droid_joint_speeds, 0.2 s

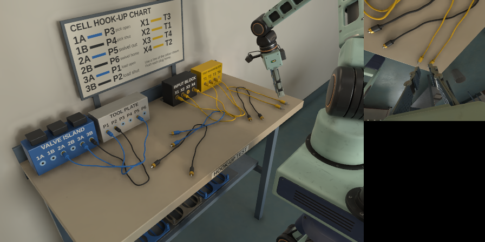R joints 64 49 39 96 -55 64 139, 380 -371 81, -27 -22 -94, 67 -74 -1, 28. Torso joints 420. Base. Camera -90 613 620, 61 -56 -55, -69 -72 -4

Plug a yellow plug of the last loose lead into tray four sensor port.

[-0.09, 0.18, -0.12, -0.44, 0.42, 0.32, 0.80, 0.80, -0.002, 0.000, 0.000, 0.00]
